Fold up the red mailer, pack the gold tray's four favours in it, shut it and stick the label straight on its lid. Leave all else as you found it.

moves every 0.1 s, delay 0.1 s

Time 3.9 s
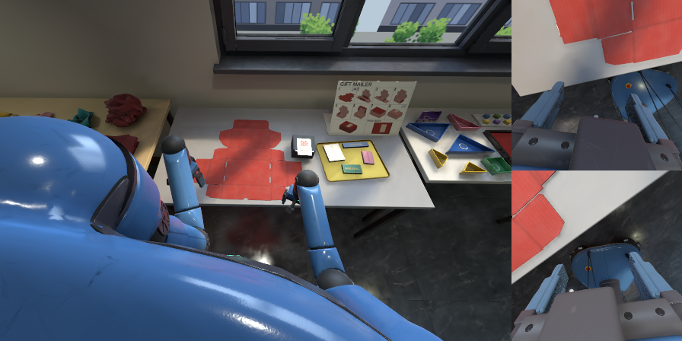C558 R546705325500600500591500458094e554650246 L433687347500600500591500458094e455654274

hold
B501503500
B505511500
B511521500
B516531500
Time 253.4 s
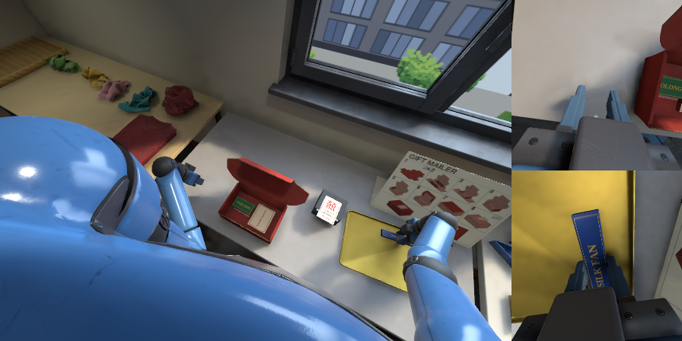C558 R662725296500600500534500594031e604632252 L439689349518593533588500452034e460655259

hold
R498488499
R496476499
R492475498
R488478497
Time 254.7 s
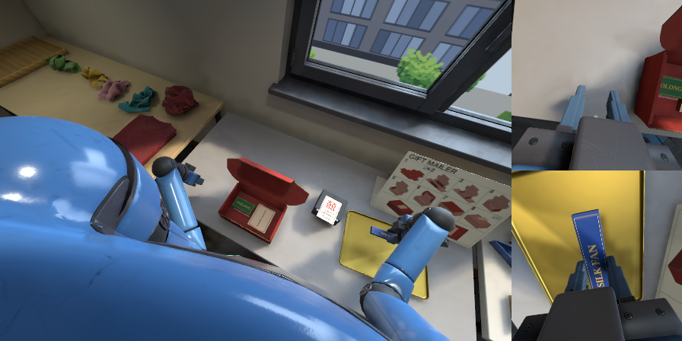C558 R634704292498600502538499593031e578650236 L439689349518593533588500452034e460655259

R461495498501502503500
R462496499501502502500
R461496498
R460496497500501502500
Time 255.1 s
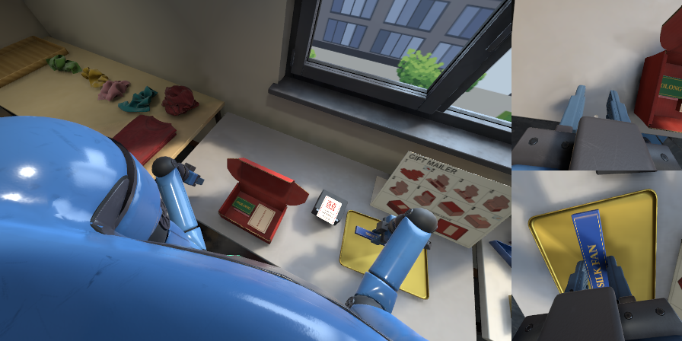C558 R619702291496600503540499592031e571652231 L439689349518593533588500452034e460655259

R460496498501502502500
R460496500
R459496500500502502500
R458496499
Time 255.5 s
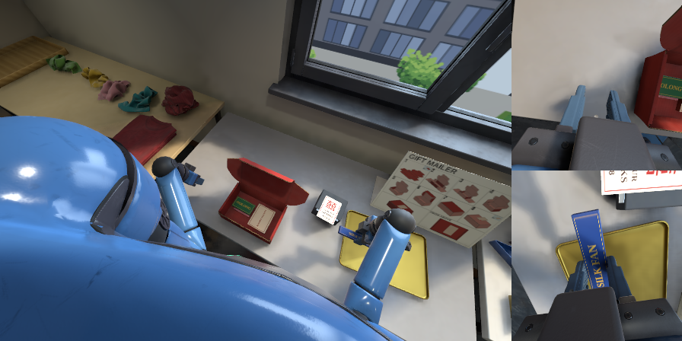C558 R601700290494600503542499591031e562654223 L439689349518593533588500452034e460655259

R457497500501501501500
R457498502501501501500
R457498502501502502500
R457497502
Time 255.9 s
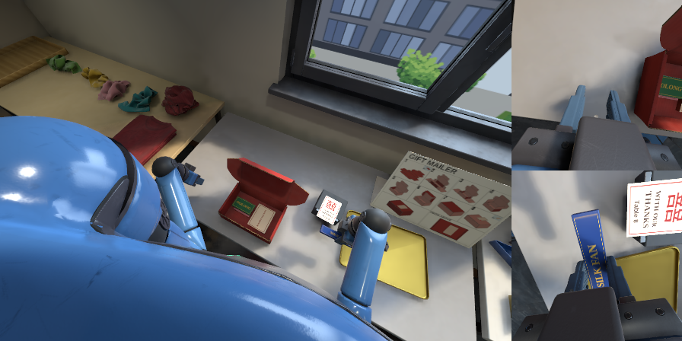C558 R582699291493600504544499590031e557655216 L439689349518593533588500452034e460655259

R459498503500501502500
R460500505
R460500507501501501500
R460500509501501501500
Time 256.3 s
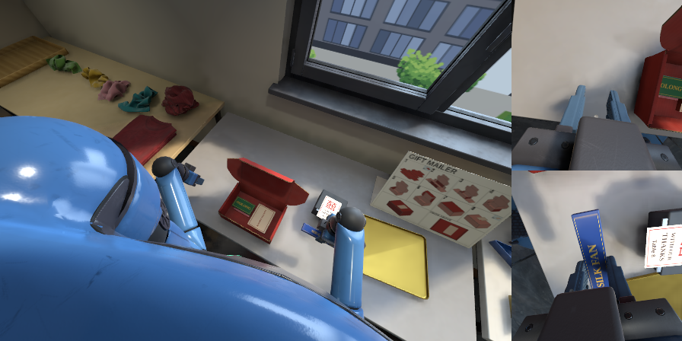C558 R564698292492600505546500589031e556655212 L439689349518593533588500452034e460655259

R459500509
R458500510500501501500
R459500510
R461501510501501502500
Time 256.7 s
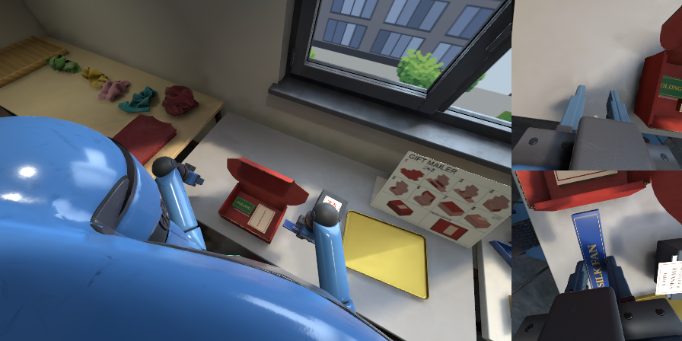C558 R546698296491600505547500588031e557655214 L439689349518593533588500452034e460655259

R461501511
R462502511
R463502512
R464501513
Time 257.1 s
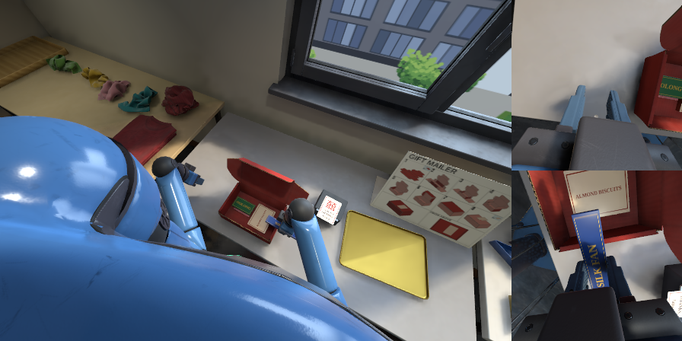C558 R528699300490599506548499588031e556655220 L439689349518593533588500452034e460655259

R462501515
R460502517500501500500
R460503517499501499500
R463503516499500499500
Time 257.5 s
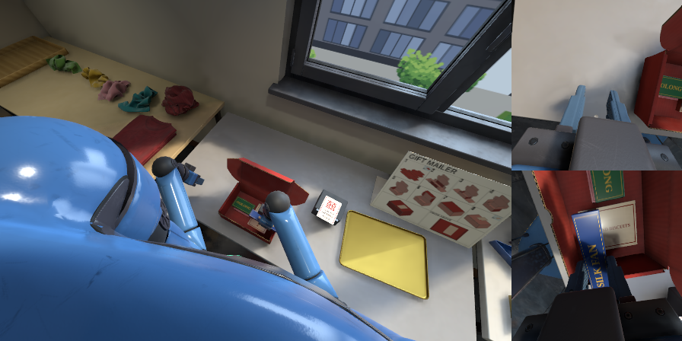C558 R509700308491599505549500587031e548653233 L439689349518593533588500452034e460655259

R472504513
R481507508499500499500
R490517503498500497500
R496526501498500495500
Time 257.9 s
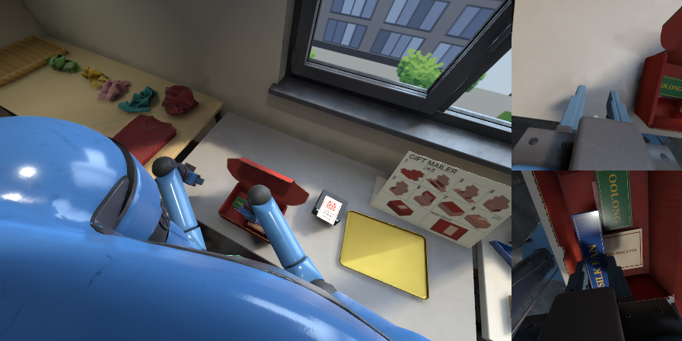C558 R500703311493600504549500587031e544651239 L439689349518593533588500452034e460655259

R500529499498500495500
R501528499498500496500
R502528499
R501525499
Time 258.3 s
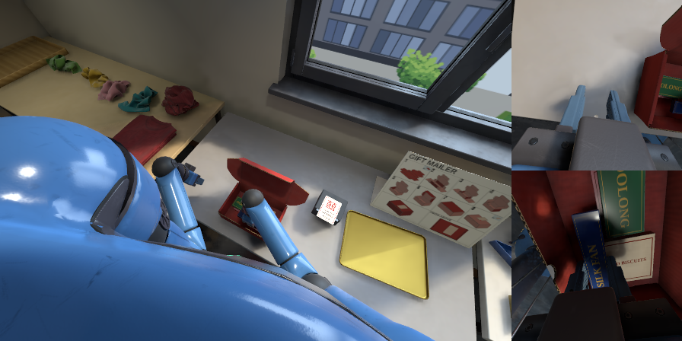C558 R500717311500600500549500587031e540649243 L439689349518593533588500452034e460655259

R501515499
hold
hold
hold
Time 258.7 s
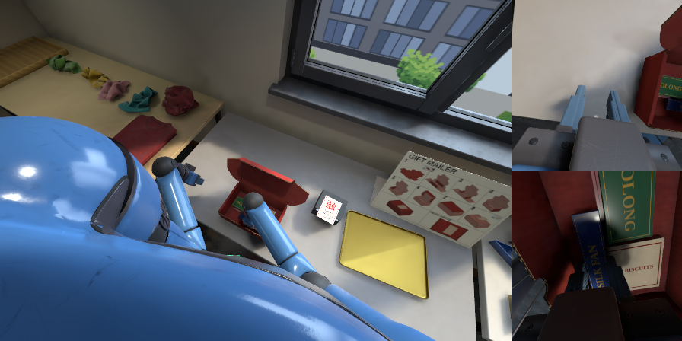C558 R500721312500600500549500587031e540649244 L439689349518593533588500452034e460655259

R500503500500499500515
R500503500500500500511
R501503499500500500500
hold
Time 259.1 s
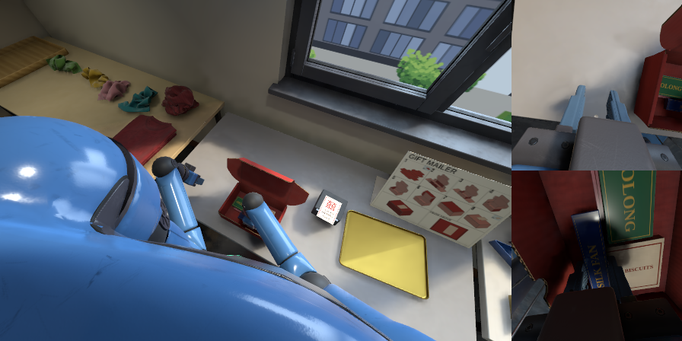C558 R500722311500600500549500587040e540649244 L439689349518593533588500452034e460655259

hold
hold
R500499500
hold
hold
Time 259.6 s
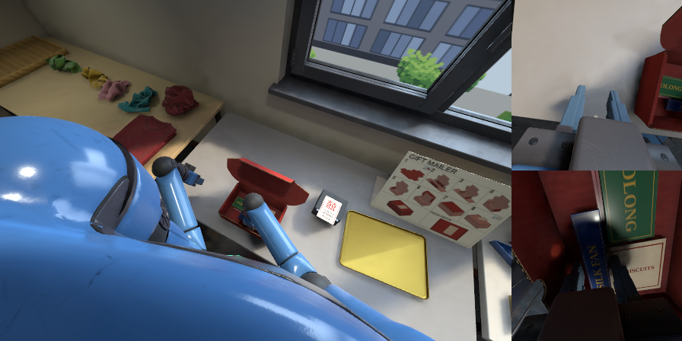C558 R500722311500600500548500587042e540649243 L439689349518593533588500452034e460655259

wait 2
R499489499
R499479499
R499474499
R500473498500500501500
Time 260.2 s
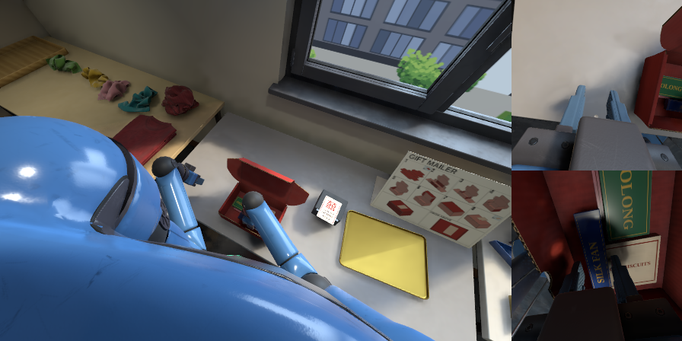C558 R500716311500600500548500587042e541649242 L439689349518593533588500452034e460655259

R505471498501500503500
R512470497502500505500
R516475496503500504500
R520482495505501503500
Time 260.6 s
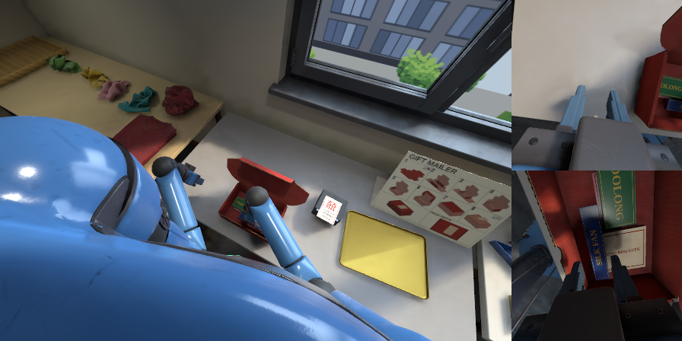C558 R502704310496600502548500588042e544651239 L439689349518593533588500452034e460655259

R525487493507501500500
R530491492508502498500
R534493490509503496500
R536494489510504495495
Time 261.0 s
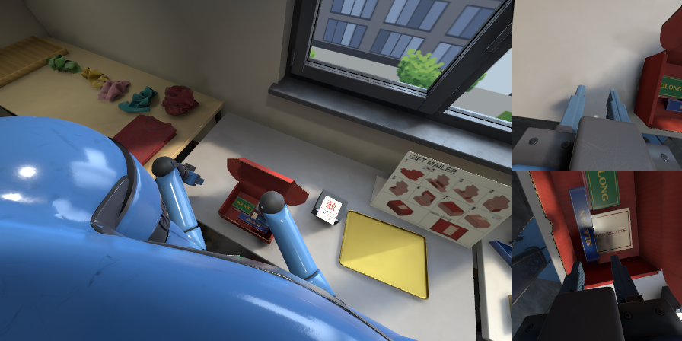C558 R513698307495599512550492586042e550654229 L439689349518593533588500452034e460655259

R535495490509503496500
R534497492508502497500
R532498493507502497497
R530499493506502497500
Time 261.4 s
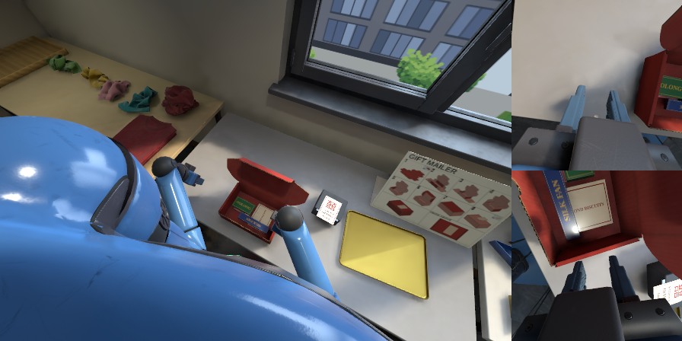C558 R530696303501596527553476581034e558655212 L439689349518593533588500452034e460655259

R528499493505502498500
R525500493505502498500
R524500493504501498500
R521499494503501498500
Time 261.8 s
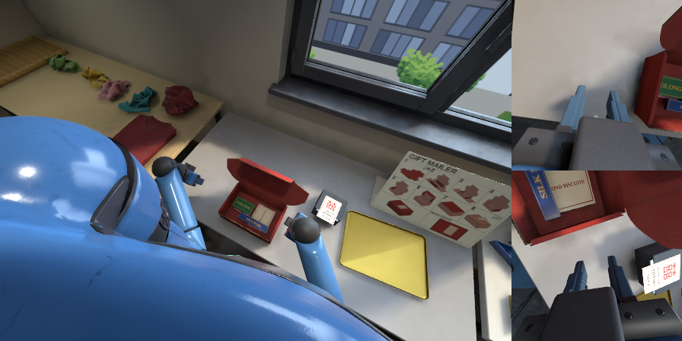C558 R542695300505594535554468578034e560654202 L439689349518593533588500452034e460655259

R513499497502501499500
R504500499
hold
hold
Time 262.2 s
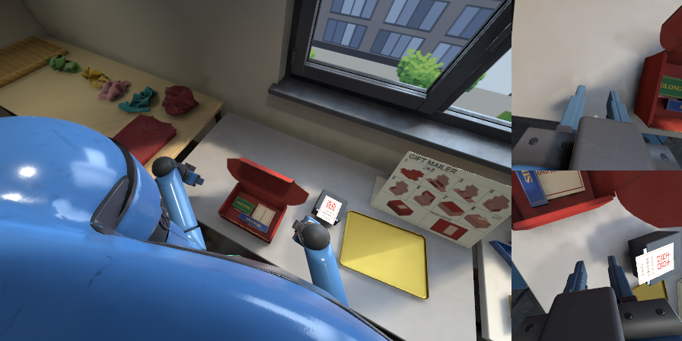C558 R547695299506593537555466576034e560654200 L439689349518593533588500452034e460655259

R500499500 L500499500
R500495500e500495500 L500495500e500495500
R500488500e500488500 L500488500e500488500
R500481500e500482500 L500480500e500482500
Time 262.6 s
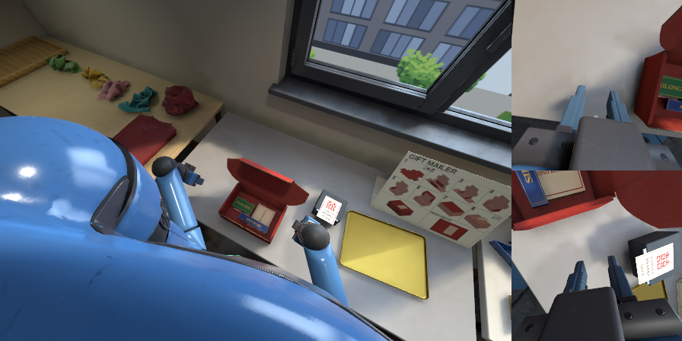C558 R547695298506593537555466576034e560654200 L439689349518593533588500452034e460655259

R500475500e500480500 L500475500e500480501
R500474500e500479500 L500475500e499479501
R500478500e500479500 L500478500e500479500
R500480500e500479500 L500479500e500479500
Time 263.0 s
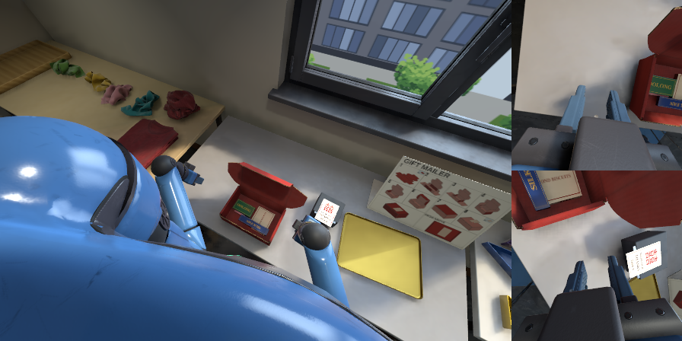C558 R547694298506593537555466576034e560654200 L439687349518593533588500452034e460655260

R500479500e500479499 L500479500e500479500
R500481500e500479499 L500481500e500479499
R500487500e500481498 L500487499e501481498
L500495499
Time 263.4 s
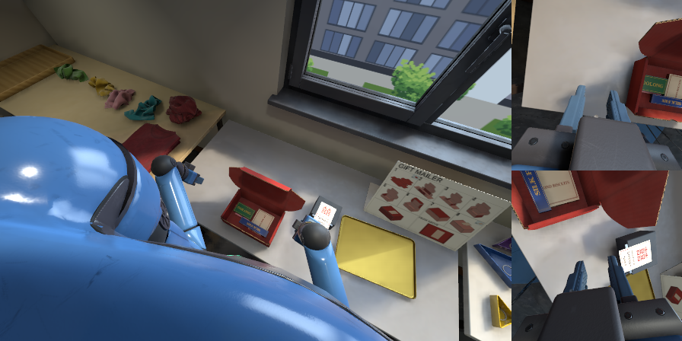C558 R547694299506593537555466576034e560653200 L439688349518593533588500452034e460654259

hold
hold
hold
hold
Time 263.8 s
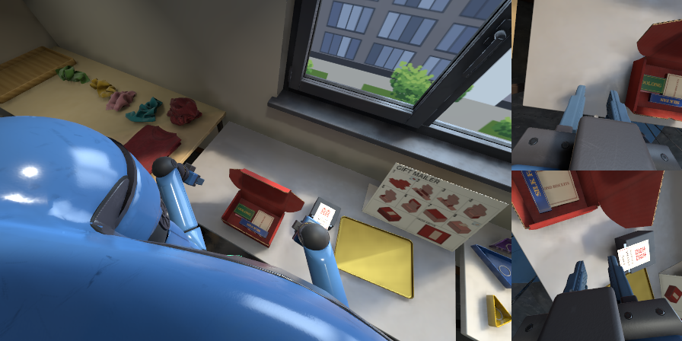C558 R547695299506593537555466576034e560654200 L439689349518593533588500452034e460655259

hold
hold
R501499500 L501499500 B499501500
R503500500 L503499500 B499503499
R503500500 L503500499 B499504499
